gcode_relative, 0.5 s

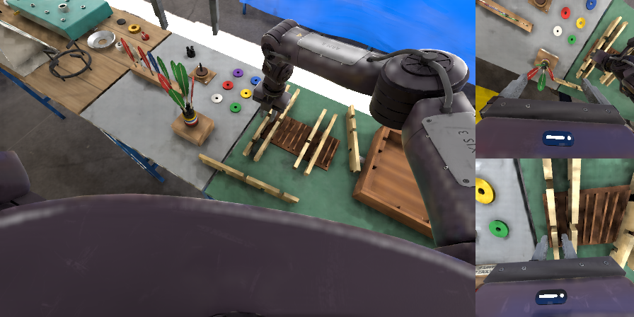R 575 -20 61, 0 0 -100, -37 -93 0, 28. L 564 198 364, 0 0 -100, 0 -100 0, 110. Base. Camera 118 11 655, 42 7 -91, 17 -99 0

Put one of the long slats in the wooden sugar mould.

T1 G91 G1 X-2.1 Y-0.6 Z-30.6
